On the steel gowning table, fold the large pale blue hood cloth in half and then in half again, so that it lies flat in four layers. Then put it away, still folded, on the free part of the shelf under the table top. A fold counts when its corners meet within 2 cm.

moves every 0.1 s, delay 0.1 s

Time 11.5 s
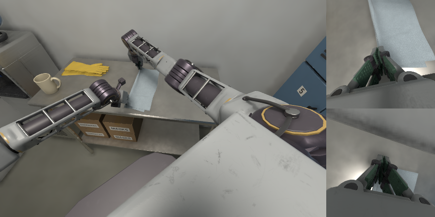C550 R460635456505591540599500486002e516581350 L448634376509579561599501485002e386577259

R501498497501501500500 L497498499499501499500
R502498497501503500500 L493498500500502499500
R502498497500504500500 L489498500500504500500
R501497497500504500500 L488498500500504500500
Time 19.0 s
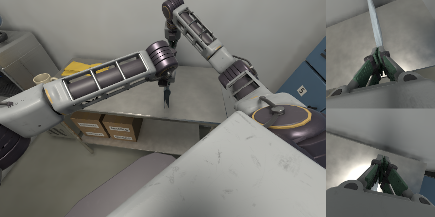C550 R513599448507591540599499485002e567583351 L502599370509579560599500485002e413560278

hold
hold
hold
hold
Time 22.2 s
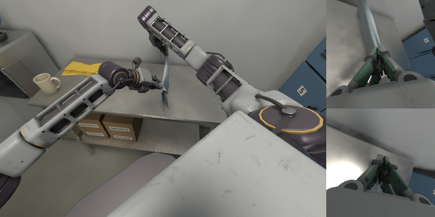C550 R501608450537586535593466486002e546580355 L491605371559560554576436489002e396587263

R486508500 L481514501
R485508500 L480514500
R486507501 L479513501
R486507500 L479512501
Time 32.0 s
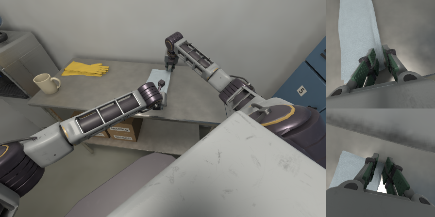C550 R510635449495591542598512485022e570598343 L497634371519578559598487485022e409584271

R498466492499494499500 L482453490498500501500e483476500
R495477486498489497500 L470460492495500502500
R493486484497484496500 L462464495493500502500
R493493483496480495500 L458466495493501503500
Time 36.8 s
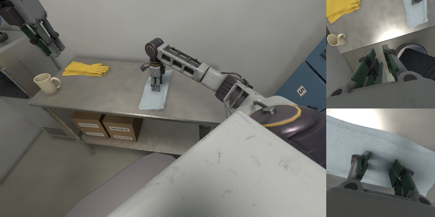C550 R489640410500600501518499598062e567595346 L408557361502599515599500485022e385537260

hold
R500501498499500500490
R500501498499500500490
R500502498500500499490
R501502498500500499490
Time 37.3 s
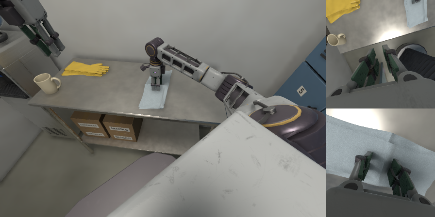C550 R489640410500600501518499598051e567595346 L408557361502599515599500485022e385537260

R501503498499500500490
R501503499499500500490
R500503498500500499490
R500503498500500499490
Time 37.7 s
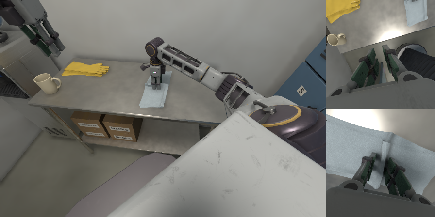C550 R489639411500600501518499598030e567595346 L408557361502599515599500485022e385537260

R500503498499500499490
R501503498499500500490
R500503498500500500491
R501503498500500499494
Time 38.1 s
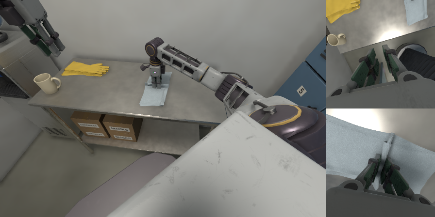C550 R489640411500600501518500598010e566595346 L408557361502599515599500485022e385537260

R500503498500500499495
R500502498
hold
hold
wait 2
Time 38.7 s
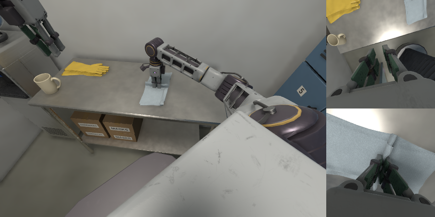C550 R489640410500600501518499598006e566595346 L408557361502599515599500485022e385537260

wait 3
R501484500499499500500
R501466502
R500454504500498500500
R500454504500498500500
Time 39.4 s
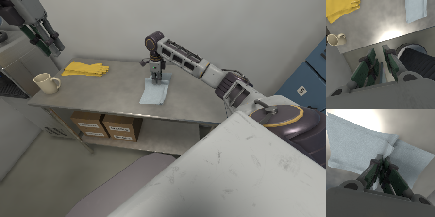C550 R489631411500600500517500599006e566593347 L408557360502599515599500485022e385537260

R501455509501499500500e492479511
R503458514503499499500e494474512
R506461522508499499500
R507466527512500499500
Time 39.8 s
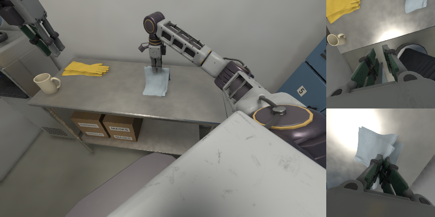C550 R490613416501600503514497599006e564584352 L408557360502599515599500485022e385537260

R508469530514500498500
R507471529514500498500
R505479516513500498500
R502490499512500498500
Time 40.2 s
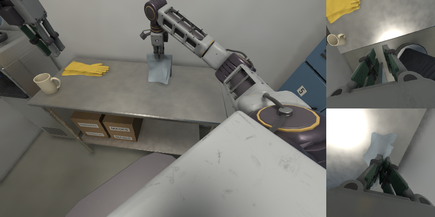C550 R493601429503598522514478596006e564578354 L408557360502599515599500485022e385537260

R500502480510500499500
R497511466507500499500
R495515460506500499500
R494515459506500499500
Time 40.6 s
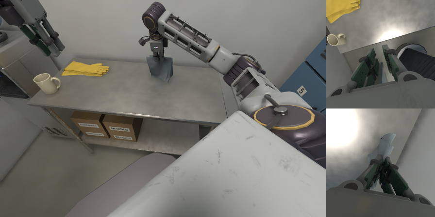C550 R493603420506593535514464592006e571580351 L408557360502599515599500485022e385537260

R494515459507500499500
R495516459507500499500
R495517459507500499500
R495518461508500499500
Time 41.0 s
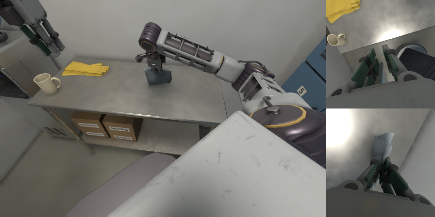C550 R490610403507589546513454588006e579583347 L408557360502599515599500485022e385537260

R496520462509500498500
R496522463509500498500
R495523463509500498500
R495523464509500499500
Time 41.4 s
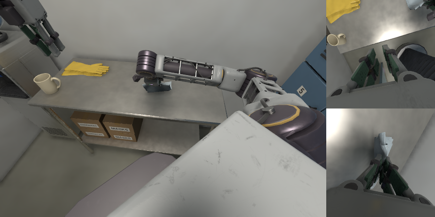C550 R488620387508582557512442581006e582586344 L408557361502599515599500485022e385537260

R496521469510500499500
R497520474510500498500e493512497
R497519477509500498500
R497517479508500499500
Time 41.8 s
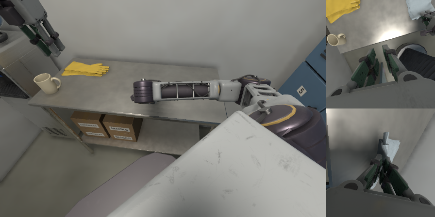C550 R486630375510572568510431572006e581592342 L408557361502599515599500485022e385537260

R498514482506500499500
R498509486504500499500
hold
R500500497
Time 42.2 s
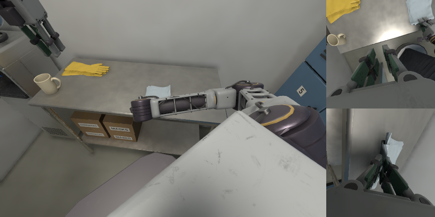C550 R485636368511567574509425566006e578597341 L408557361502599515599500485022e385537260

hold
hold
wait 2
R500485507496500501500 L510506507509506495508
R501472516491500502500 L520512516518512490500
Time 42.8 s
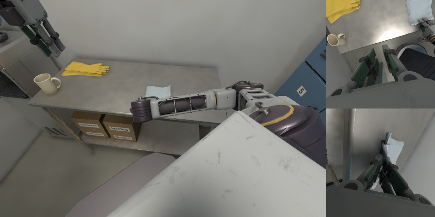C550 R485636368511567574509426566006e578597341 L408557361502599515599500485022e385537260

R502466520487500502500 L523514518521514488500
R502467520488500502500 L523513518522514487500
R501467520488500502500 L524513519522514487500
R501467520488500501500 L524512518522514487500
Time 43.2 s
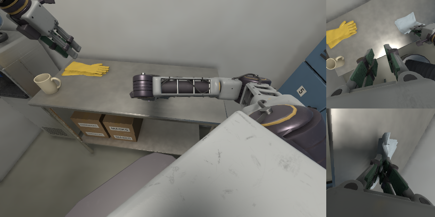C550 R486624376509578562511437577006e581590343 L417563369523589539593491466030e378549256

R500467520487498501500 L524512518522514487500
R499468520487495501500 L524513518522514487500
R498468521487494501500 L524512518522514488500
R497469521487494501500e488489510 L524512517522514488500
